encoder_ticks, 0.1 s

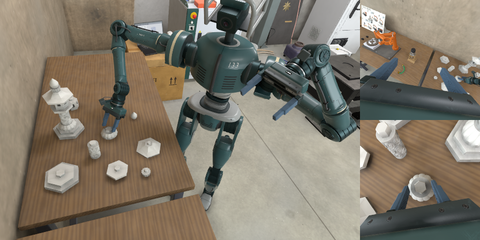R joints 29 95 -72 123 -152 37 75, 357 -432 901, 51 -9 -85, -16 -99 0, 56. L joints 85 55 -28 121 -95 90 30, 435 199 1386, 74 -45 -50, -52 -85 0, 110. Torso joints 481. Base. Camera 995 170 1770, -69 -24 -69, -41 90 10
2382,3128,1228,3451,319,2466,2902,56,3014,2676,1729,3429,964,3074,2394,110,481,0,0,2048

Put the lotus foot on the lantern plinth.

2379,3117,1224,3441,304,2465,2912,56,3013,2676,1729,3429,964,3074,2394,110,481,0,0,2048
